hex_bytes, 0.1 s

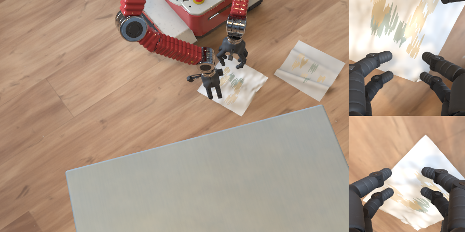R 40 2120 1101, 14 99 -3, -17 5 98, 45, tips 18 -30 146, 18 30 146, -18 31 146, -18 -31 146. L 118 2118 1231, -5 99 -12, -97 -2 25, 44, tips 18 30 147, 18 -30 146, -18 -30 147, -18 30 146. Camera 2164, -5 91 42, 100 6 0

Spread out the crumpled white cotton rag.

7DF7E98027E281C70AA4E8008008008008008008008008008008008008077CF7F98127D3868A5E800800800800800800800800800800800800
